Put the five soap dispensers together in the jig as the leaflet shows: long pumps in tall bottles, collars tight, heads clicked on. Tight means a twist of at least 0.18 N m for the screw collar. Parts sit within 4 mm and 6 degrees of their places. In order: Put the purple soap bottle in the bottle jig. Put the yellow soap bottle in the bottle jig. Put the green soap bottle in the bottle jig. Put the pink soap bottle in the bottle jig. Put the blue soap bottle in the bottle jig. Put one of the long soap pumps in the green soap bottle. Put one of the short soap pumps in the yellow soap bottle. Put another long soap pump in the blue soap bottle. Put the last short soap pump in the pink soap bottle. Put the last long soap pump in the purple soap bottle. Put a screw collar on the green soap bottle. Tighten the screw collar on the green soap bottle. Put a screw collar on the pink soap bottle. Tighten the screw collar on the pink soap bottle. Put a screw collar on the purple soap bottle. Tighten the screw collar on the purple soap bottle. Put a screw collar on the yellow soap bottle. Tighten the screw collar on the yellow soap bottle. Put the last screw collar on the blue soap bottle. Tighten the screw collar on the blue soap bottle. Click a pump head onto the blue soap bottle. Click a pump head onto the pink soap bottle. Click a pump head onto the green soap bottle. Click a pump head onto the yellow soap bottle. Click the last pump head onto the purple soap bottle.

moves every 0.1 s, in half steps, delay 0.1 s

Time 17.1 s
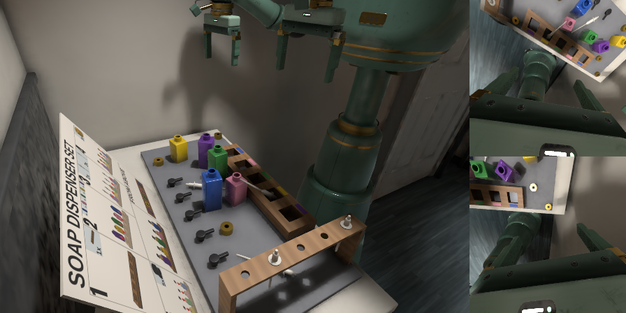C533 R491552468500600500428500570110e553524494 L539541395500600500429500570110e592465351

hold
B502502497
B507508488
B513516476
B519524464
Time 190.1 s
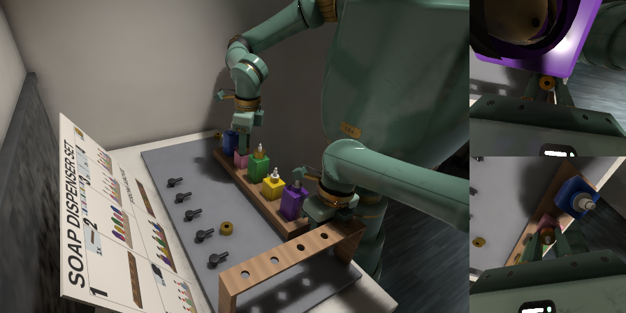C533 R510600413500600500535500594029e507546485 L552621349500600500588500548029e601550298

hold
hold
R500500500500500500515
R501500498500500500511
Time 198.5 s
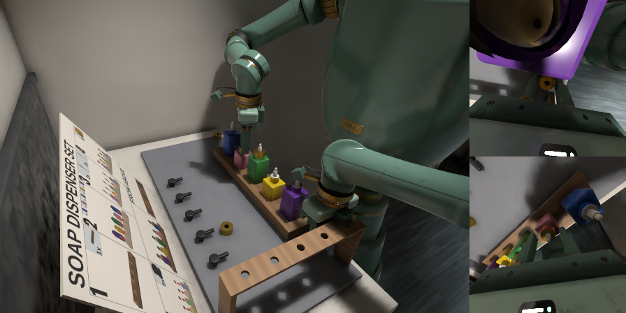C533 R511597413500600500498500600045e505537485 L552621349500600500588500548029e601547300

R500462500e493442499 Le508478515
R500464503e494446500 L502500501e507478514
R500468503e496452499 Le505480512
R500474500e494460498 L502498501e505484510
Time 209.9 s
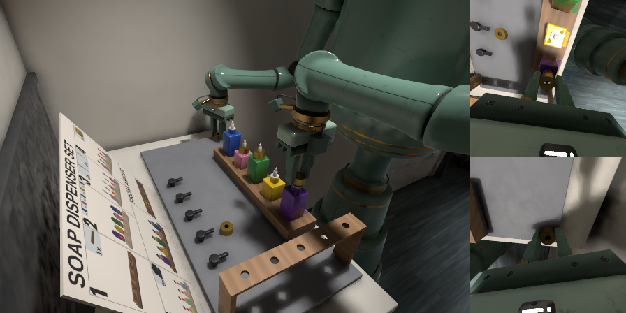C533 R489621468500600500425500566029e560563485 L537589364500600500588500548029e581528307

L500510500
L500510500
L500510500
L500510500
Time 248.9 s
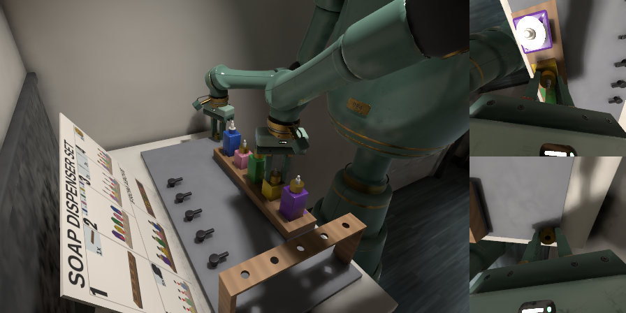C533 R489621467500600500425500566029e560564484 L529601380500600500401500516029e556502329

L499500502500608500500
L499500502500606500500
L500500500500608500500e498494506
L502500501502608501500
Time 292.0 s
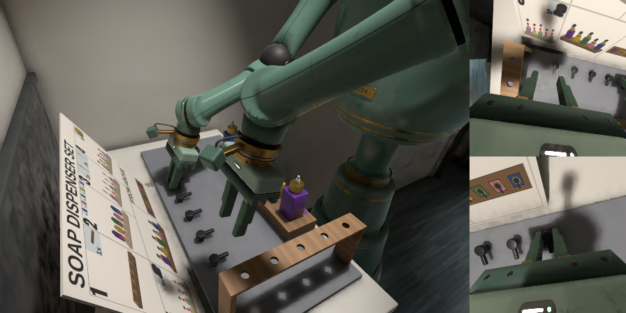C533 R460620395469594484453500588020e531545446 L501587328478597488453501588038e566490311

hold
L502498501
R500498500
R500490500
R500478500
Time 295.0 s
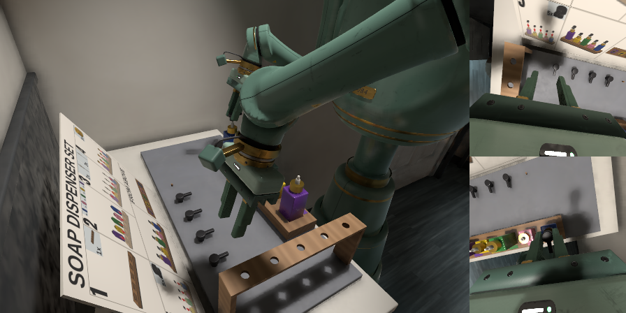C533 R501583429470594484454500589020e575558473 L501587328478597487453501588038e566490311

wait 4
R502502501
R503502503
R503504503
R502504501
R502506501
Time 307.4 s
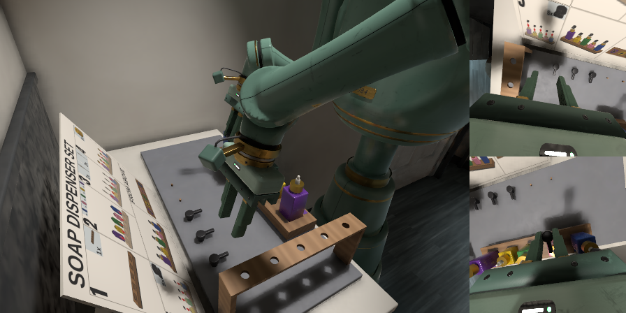C533 R503587408469594484454500589020e571558463 L501587328478597487453501588038e566490311

R543510526
R533514517
R522512514
R513506506
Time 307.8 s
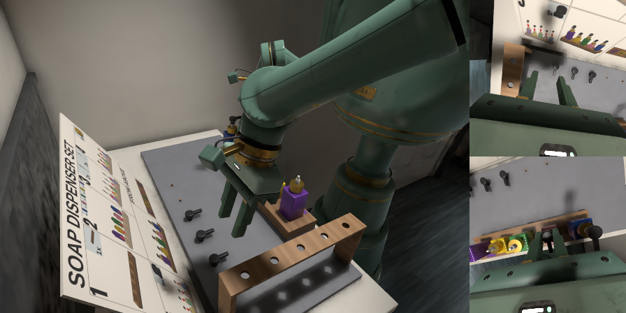C533 R510590412470594484454500589020e577558469 L501587328478597487453501588038e566490311

hold
hold
R500500500
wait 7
R500502503
hold
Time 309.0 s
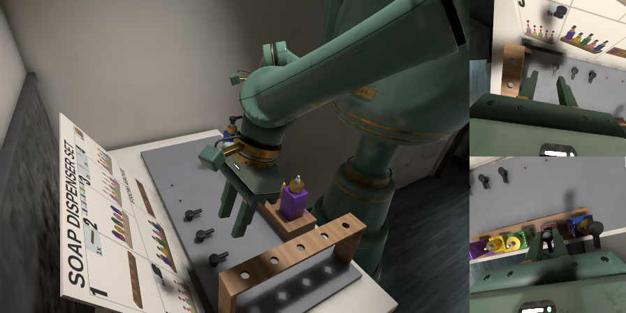C533 R510590412470594484454500589020e577558470 L501587328478597487453501588038e566490311

R500504503
R502506501
R502508501
R500508500
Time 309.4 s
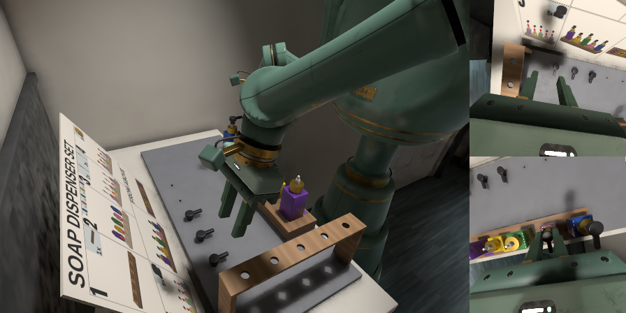C533 R510591413470594484454500589020e577558470 L501587328478597487453501588038e566490311

hold
hold
hold
R502508501
R500512503
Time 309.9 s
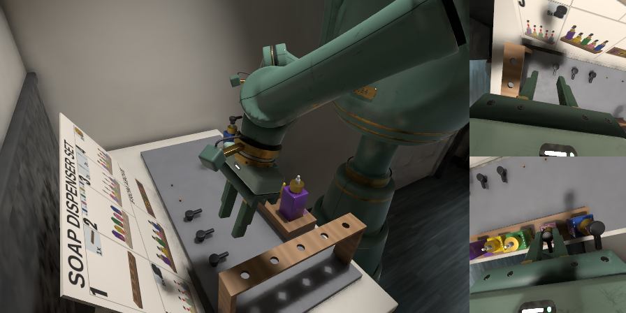C533 R510591413469594484454500589020e577558471 L501587328478597487453501588038e566490311

R499514502
R499514502
R500512500
R502512501
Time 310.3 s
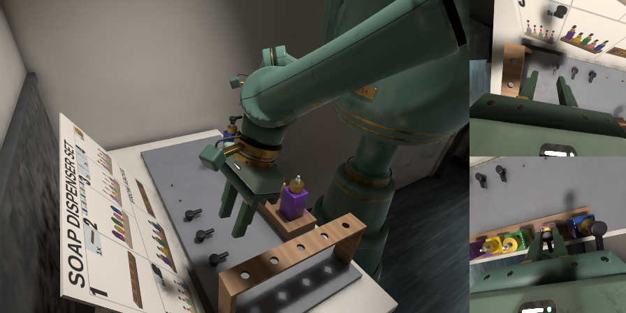C533 R510592413469594484454500589020e577558471 L502587328478597487453501588038e566490311

hold
hold
R500514503
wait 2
R500516500
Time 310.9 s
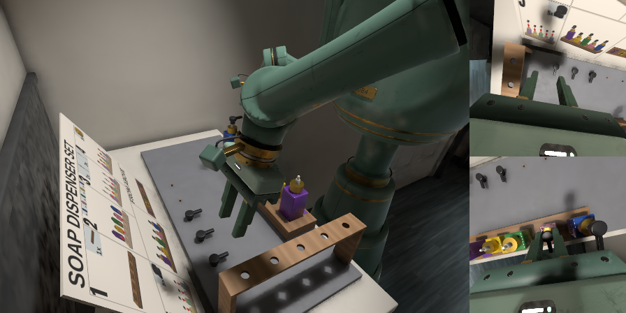C533 R510592413469594484454500589020e577558472 L502587328478597487453501588038e566490311

hold
R500518503
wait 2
R500512503
R502506501
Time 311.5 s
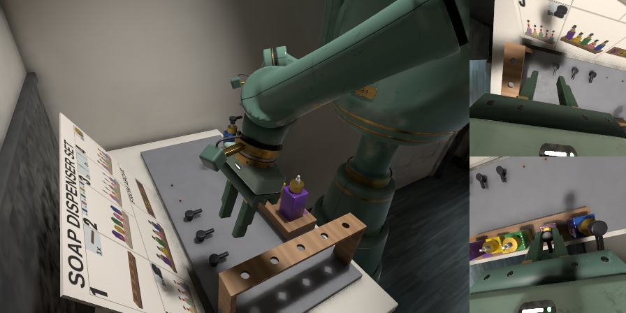C533 R510592413469593483454500589020e577558472 L502587328478597487453500588038e566490311

R499502502
R499498502
R502496501
R502494501
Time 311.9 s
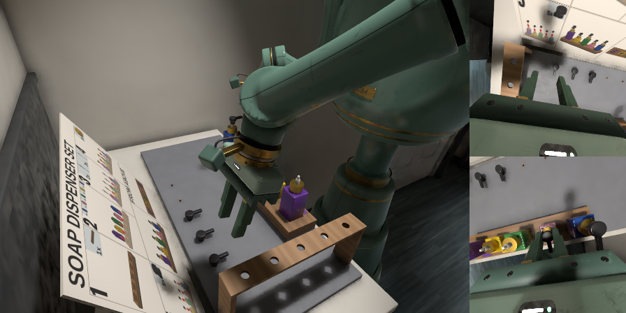C533 R510592413470594484454500589020e577558471 L501587328478597487453501588038e566490311

hold
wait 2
R500500500
R500504500
hold
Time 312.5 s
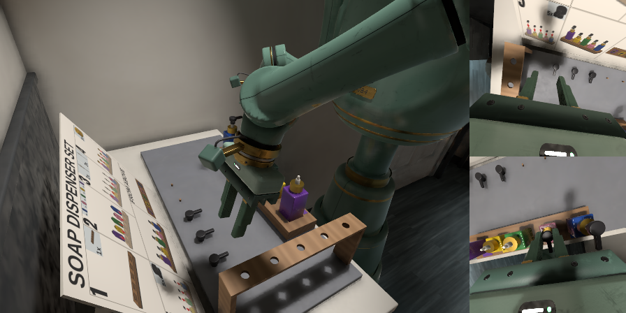C533 R510592413470594484454500589020e577558471 L501587328478597487453501588038e566490311

R500504500
hold
hold
R502502501500500500518
hold
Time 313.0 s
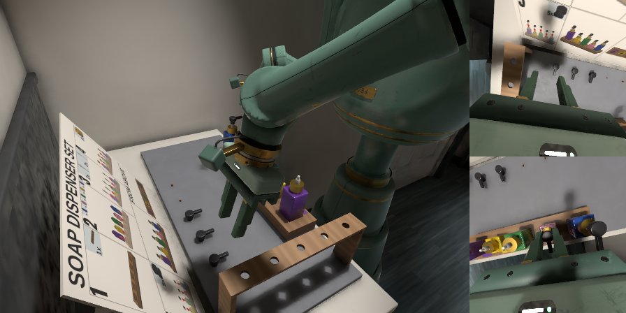C533 R510592413470594484454500589032e577558471 L501587328478597487453501588038e566490311

hold
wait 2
R500494500
R500488500
R500478500
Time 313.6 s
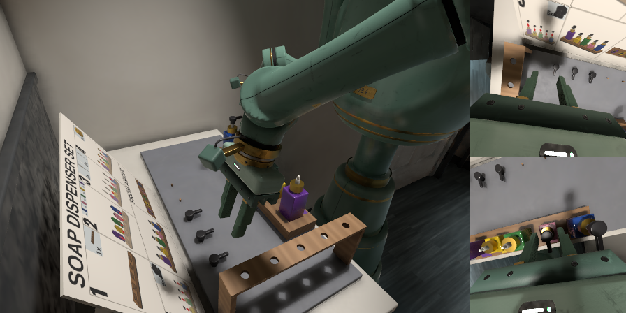C533 R510592413470594484454500589038e578558471 L501587328478597487453501588038e566490311

R500470500
R500464500
R501466498e498502480
R500478500
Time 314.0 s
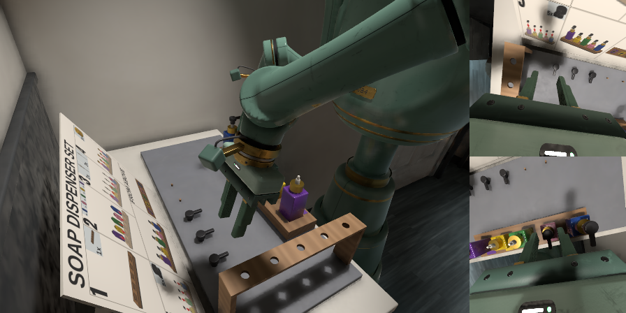C533 R510586413470594484454500589038e578558467 L501587328478597487453501588038e566490311

R500490500
hold
hold
R494500492
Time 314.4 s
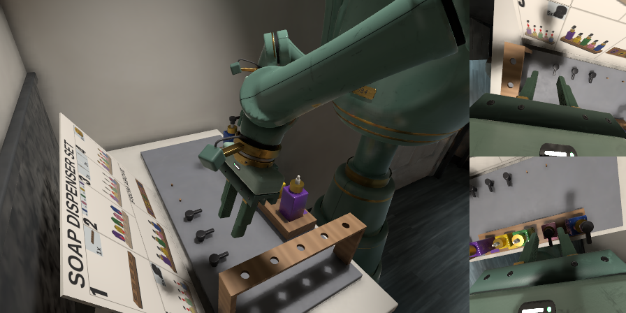C533 R510584413470594484454500589038e578558466 L501587328478597487453501588038e566490311

R487498481
R477496468
R471494454500498500500
R461494441
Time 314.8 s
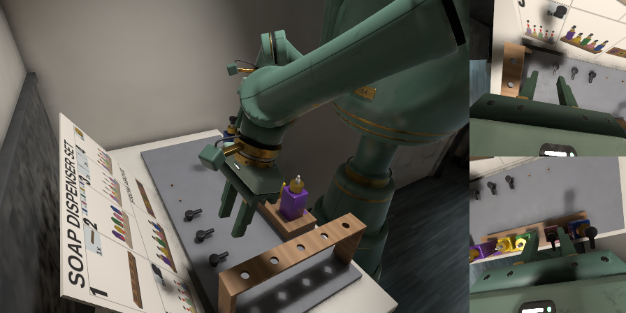C533 R506583408470594484454500589038e573558460 L501587328478597487453501588038e566490311

R455494433500498500500
R453506429
R456520428
R458534433e438488474
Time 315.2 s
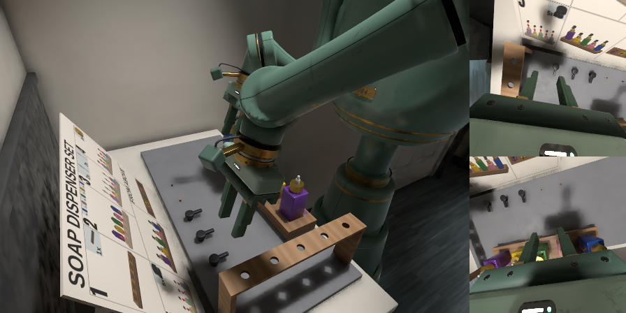C533 R497584394470594484453500588038e562557448 L501587328478597487453501588038e566490311

R456540434499498502500
R456544434
R459544434
R460544432
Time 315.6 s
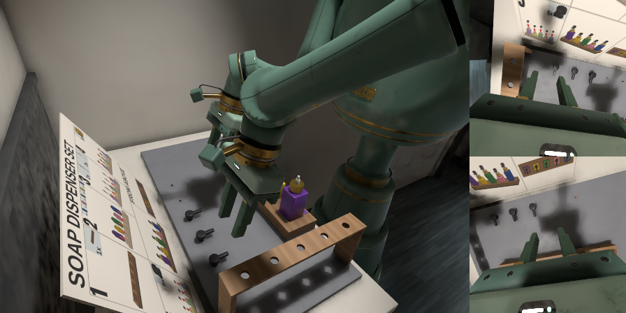C533 R488593379470594484452500588038e549552442 L501587328478597487453501588038e566490311

R462542436
R467542449
R474544462
R481548476
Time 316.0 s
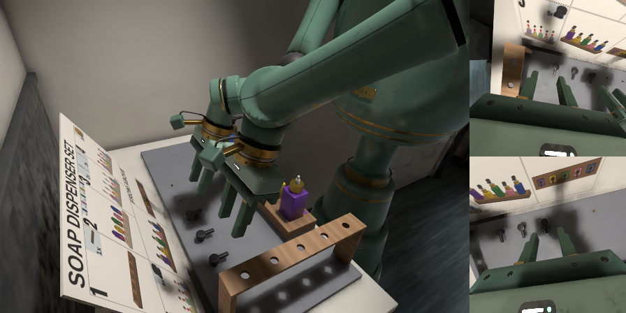C533 R480602367470594484452500588038e540545433 L501587328478597487453501588038e566490311

R486548486
R490538494
R494526498
R497514500
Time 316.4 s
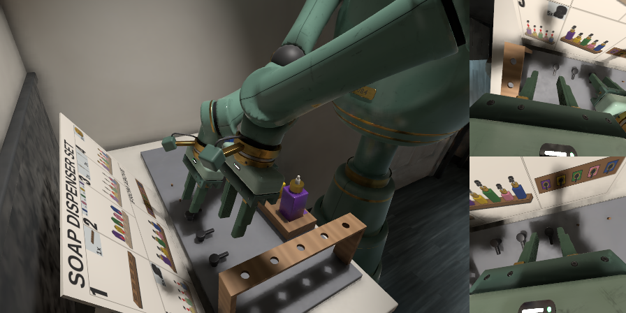C533 R477611364470594484452500588038e536542429 L501587328478597487453501588038e566490311

R500504500
hold
hold
hold
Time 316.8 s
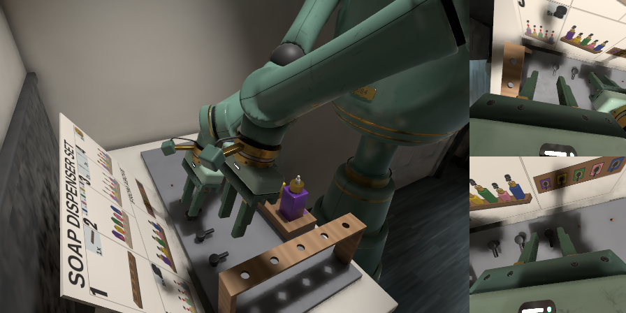C533 R477612364470594483452500588038e536542429 L501587328478597487453501588038e566490311

R500510500
R499518502
R498524499
R500526500
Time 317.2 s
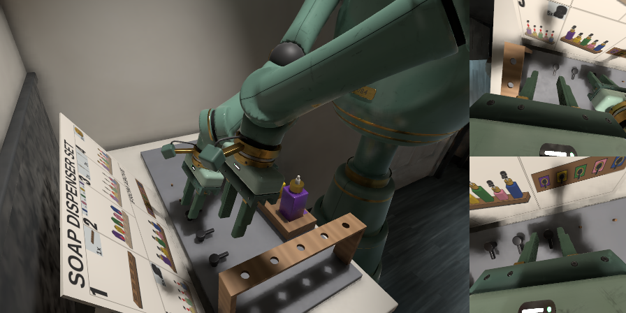C533 R477616364470594484452500588038e535540428 L501587328478597487453501588038e566490311

R500522500
R502518501
R500510500
hold
